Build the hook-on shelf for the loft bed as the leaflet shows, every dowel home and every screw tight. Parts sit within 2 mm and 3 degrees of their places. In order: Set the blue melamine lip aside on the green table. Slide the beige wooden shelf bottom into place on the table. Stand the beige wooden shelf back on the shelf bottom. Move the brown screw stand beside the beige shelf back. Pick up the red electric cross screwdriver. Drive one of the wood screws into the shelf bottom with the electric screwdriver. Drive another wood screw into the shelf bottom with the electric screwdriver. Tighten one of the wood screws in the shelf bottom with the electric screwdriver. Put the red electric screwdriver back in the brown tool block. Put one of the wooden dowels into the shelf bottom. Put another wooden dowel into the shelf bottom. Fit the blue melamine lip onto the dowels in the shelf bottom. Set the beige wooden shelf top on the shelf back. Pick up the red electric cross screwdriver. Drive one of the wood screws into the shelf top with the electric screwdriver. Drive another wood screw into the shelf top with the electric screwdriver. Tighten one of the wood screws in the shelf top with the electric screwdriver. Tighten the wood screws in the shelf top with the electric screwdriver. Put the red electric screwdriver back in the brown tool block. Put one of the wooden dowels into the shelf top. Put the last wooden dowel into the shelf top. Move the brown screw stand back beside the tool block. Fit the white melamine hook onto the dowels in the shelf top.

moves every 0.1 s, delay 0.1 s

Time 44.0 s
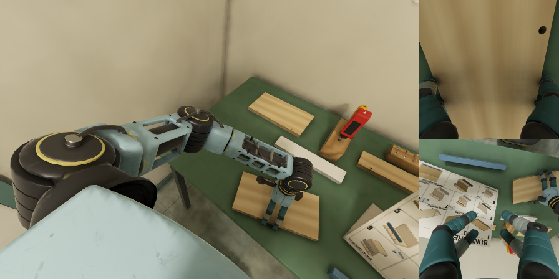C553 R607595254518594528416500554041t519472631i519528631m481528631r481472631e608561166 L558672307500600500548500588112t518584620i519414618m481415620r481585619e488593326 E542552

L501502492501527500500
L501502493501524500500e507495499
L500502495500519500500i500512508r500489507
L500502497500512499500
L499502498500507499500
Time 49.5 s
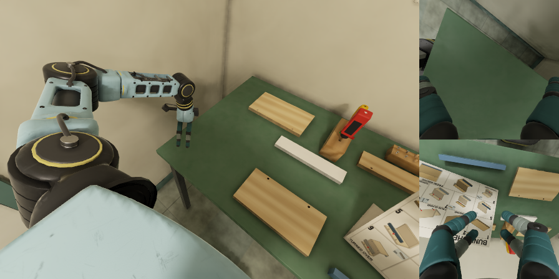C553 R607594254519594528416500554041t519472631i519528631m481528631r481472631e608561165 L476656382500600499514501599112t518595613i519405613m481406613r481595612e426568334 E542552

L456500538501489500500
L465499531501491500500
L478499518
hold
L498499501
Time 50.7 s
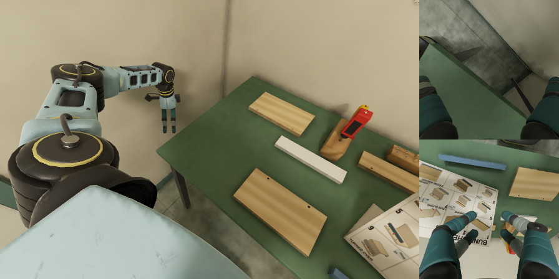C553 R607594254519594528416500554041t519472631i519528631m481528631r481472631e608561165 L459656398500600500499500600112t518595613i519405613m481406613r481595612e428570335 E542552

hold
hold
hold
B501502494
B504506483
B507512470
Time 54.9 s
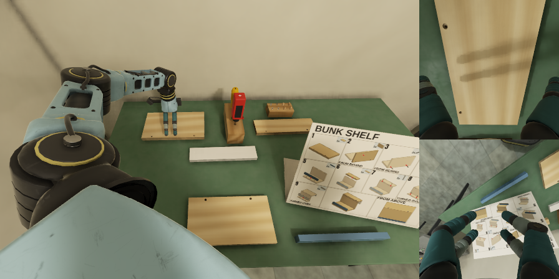C553 R607594254519594528416500554041t519472631i519528631m481528631r481472631e608561165 L459662399499600500498500600112t518595613i519405613m481406613r481595612e431572335 E542552

L501520499
L500518499
L500514500
L500510499
L500505499
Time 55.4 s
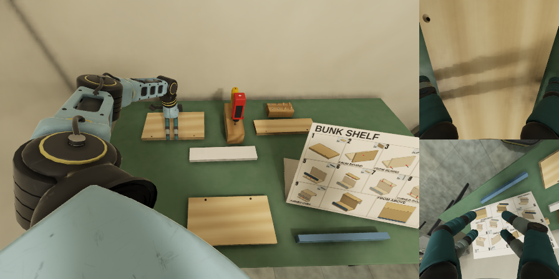C553 R607594254519594528416500554041t519472631i519528631m481528631r481472631e608561165 L459671399499600500498500600112t518595613i519405613m481406613r481595612e436578336 E542552

L500502499
hold
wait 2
Lt500494504i500506504m500506504r500494504
hold
Lt500494504m500506504r500495503
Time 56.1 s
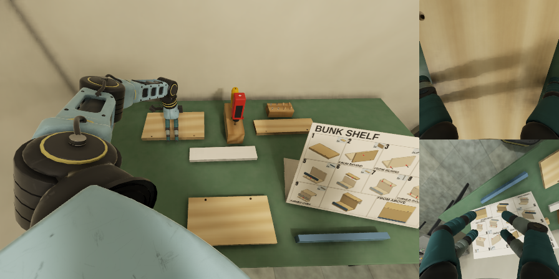C553 R607594254519594528416500554041t519472631i519528631m481528631r481472631e608561165 L459671399499600501498499600112t518593614i519406614m481408614r481594614e437578336 E542552

Lt500501500i500499499m500499499r500495503
Lt500495504i500507505m500507505r500494505
Lr500495504
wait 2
Lr500496503
hold
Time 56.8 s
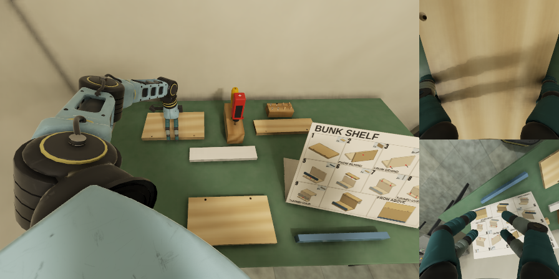C553 R607594254518594528416500554041t519472631i519528631m481528631r481472631e608561166 L459671399499600501498499600112t518588618i519411617m481411617r481588618e436578336 E542552

L499501499500499500500
L497502496500495500500
L494503492500490500500
L490504486499484499500
L486505481499479499500i500504503m500507505
L483506478499476499500t501493505i500502502r500496503
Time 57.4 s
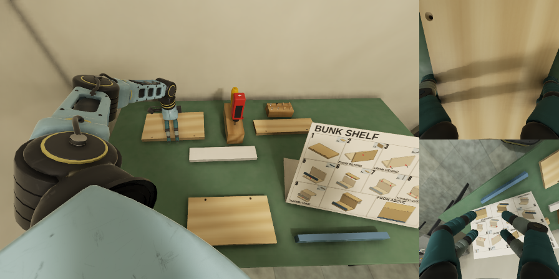C553 R607594254518594528416500554041t519472631i519528631m481528631r481472631e608561165 L457671397500600501487499599112t518590616i519413618m481412617r481589617e433577335 E542552

L482505477499474500500
L481506477498474500500t501491507i500501501r500496503
L480506477498473500500
L479506477498473499500t501489508i500500499m500509507r500497502
L479505477498473499500
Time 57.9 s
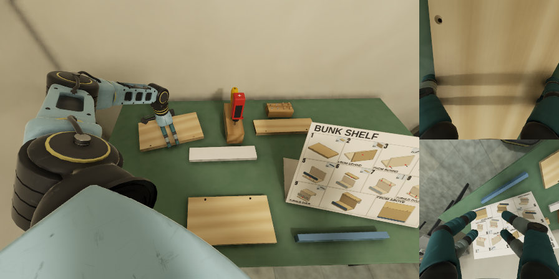C553 R607594255518594528416500554041t519472631i519528631m481528631r481472631e608561166 L451671389499600502454498589112t518592615i519413618m481409616r481588617e424573332 E542552

L479505476498473499500i500500499m500511508r500498501
L479505475498473499500i500499500m500513509
L480505474498473499500
L481506475498473499500
L483506476498473499500i500506505r500500501
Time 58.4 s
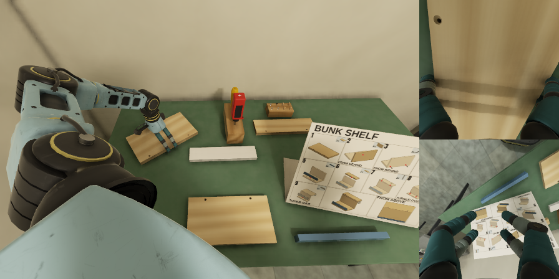C553 R607594255518594528416500554041t519472631i519528631m481528631r481472631e608561166 L442671380499600502423498564112t518591615i519411617m481409615r481588618e415566327 E542552

L483506477498473499500i500506504
L484505478498473498500
L484506478498473498500i500503502m500513509r500499501
L485506479498473498500
L486506480499472498500
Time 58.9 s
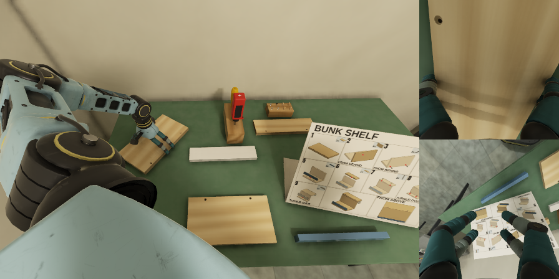C553 R607594255518594528416500554041t519472631i519528631m481528631r481472631e608561166 L437671372499600501407498537112t517592615i519413618m481409615r481589617e411563325 E542552

L488506480499472498500
L489506481499472498500i500502501
L490506481499473498500
L491505482499473498500
L492505484499476498500
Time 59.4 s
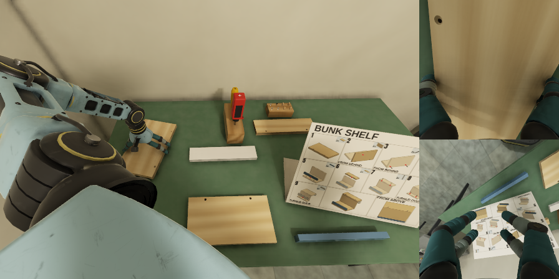C553 R607594255518594528416500554041t519472631i519528631m481528631r481472631e608561166 L432671365498600501400498501112t517592615i519413618m481409615r481589617e408559322 E542552

L494505487499480498500
L496505491499487498500i500501501
L498505494500492498500
hold
hold
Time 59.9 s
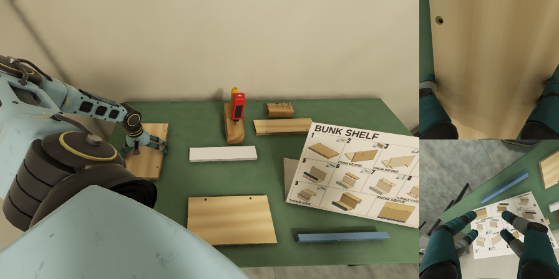C553 R607594255518594528416500554041t519472631i519528631m481528631r481472631e608561166 L431671362498600500402498482112t517592615i519412618m481409615r481589617e407557321 E542552

Lt502489508i499500501
hold
L499505496500494498500
L498505492500490498500
L498505487500484498500
L498505483500479498500
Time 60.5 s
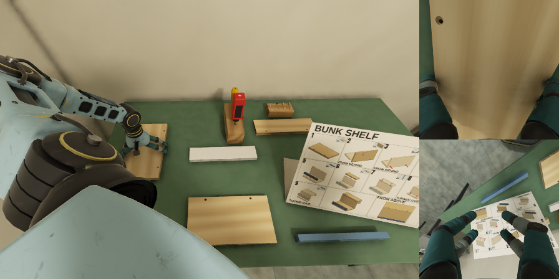C553 R607594255518594528416500554041t519472631i519528631m481528631r481472631e608561166 L430671361499600500402499478112t517592615i519411618m481409615r481589617e407556320 E542552

L498505480500475498500e494497494
L499505479500473499500
L500505479501472499500
L502505479501472499500
L502505479501472498500
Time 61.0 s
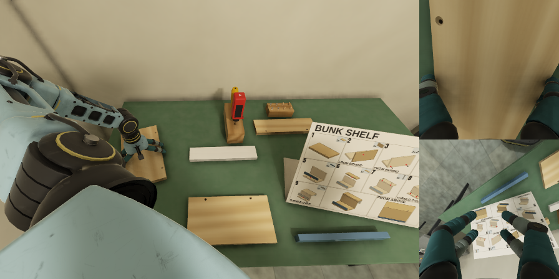C553 R607594255518594528416500554041t519472631i519528631m481528631r481472631e608561166 L430671354498600499414498449112t518592615i519411618m481409615r481589618e405554318 E542552

L504504481500473498500
L504504483500474498500
L504504485501474499500
L503504487501474499500
L502505486501473499500
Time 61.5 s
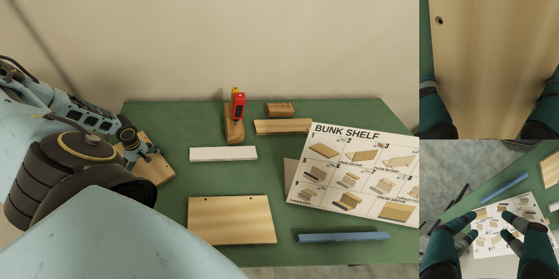C553 R607594255518594528416500554041t519472631i519528631m481528631r481472631e608561166 L432671347499600499437499422112t518592615i519411618m481409615r481589618e404552317 E542552

L501504485501473499500
L501504485501473499500
L502504485501473499500
L502505485501473499500
L502505484501473499500
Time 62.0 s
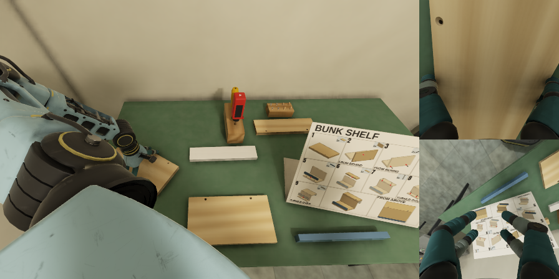C553 R607594255519594528416500554041t519472631i519528631m481528631r481472631e608561166 L432671340500600499472499404112t518592615i519411618m481409615r481589618e403550315 E542552

L502505484501473500500
L501505483501473500500
L500505483501473500500
L499505483501474500500
L499505485501477500500e497503496
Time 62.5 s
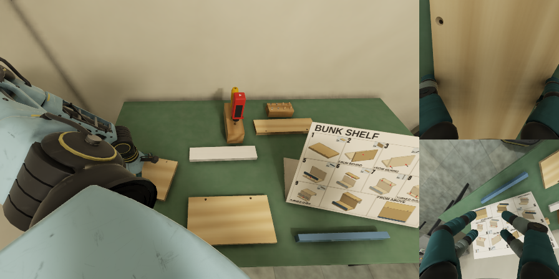C553 R607594255518594528416500554041t519472631i519528631m481528631r481472631e608561166 L433671334500600499502499400112t518592615i519411618m481408615r481589618e403549314 E542552

L499505489501482500500
L499505494
hold
hold
hold
hold
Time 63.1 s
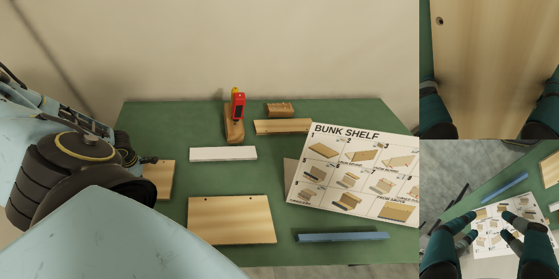C553 R607594255518594528416500554041t519472631i519528631m481528631r481472631e608561166 L433671330501600499517499401112t518592615i519411618m481408615r481589618e402549313 E542552

B495495500
B487487500
Lt501492506i500507504m500510508r500493504 B476478500
B468470500
B460463499
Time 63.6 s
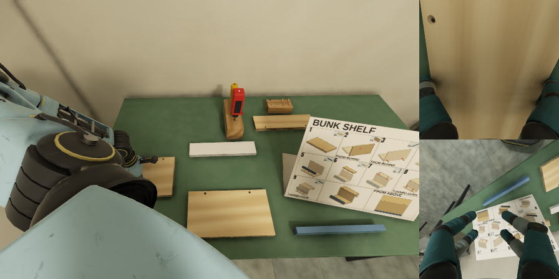C553 R607594254518594528416500554041t519472631i519528631m481528631r481472631e608560166 L433671330500600500519500402112t519589617i519409616m481406613r481586619e401548312 E542552

B455457499
B451454500
L500504496 B451454500
B452456500
B456459499
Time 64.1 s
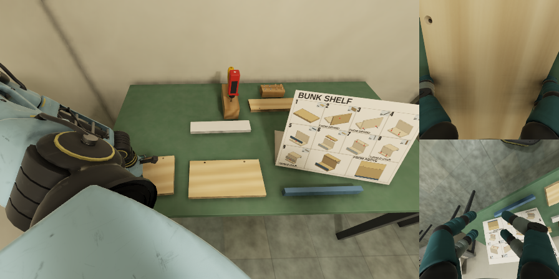C553 R607594255518594528416500554041t519472631i519528631m481528631r481472631e608561169 L433671331500600501520501402112t519588618i519409616m481406613r481585620e401549316 E542552

B461463499
B469470499
B477479500
B487489500
hold
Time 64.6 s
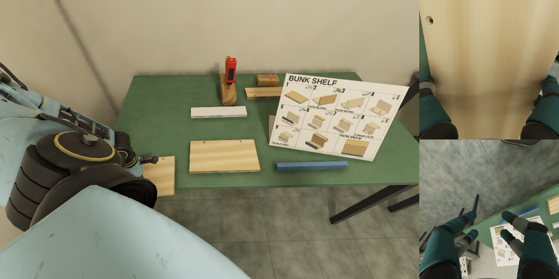C552 R607594255518594529416500554041t519472631i519528631m481528631r481472631e608561169 L433671332500600502521502402112t519588618i519410616m481407614r481585620e401549315 E542552

Li500507505m500510507r500497503
hold
Lt500494504i500505504m500508506r500494504
hold
Lt500493505m500506504r500493505
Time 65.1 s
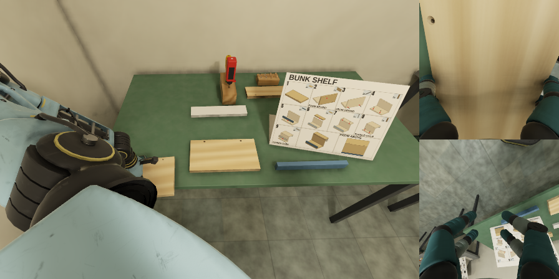C553 R607594255518594528416500554041t519472631i519528631m481528631r481472631e608561166 L433671331500600502520501402112t519589617i519410617m481408615r481586619e401549313 E542552

hold
hold
L499501501500500500500t500497502i500503502m500503502r500497502
Lt500499500i500499500m500499500r500499500
Lt500503498i500497498m500497498r500502498
Lt500505496i500496497r500505497
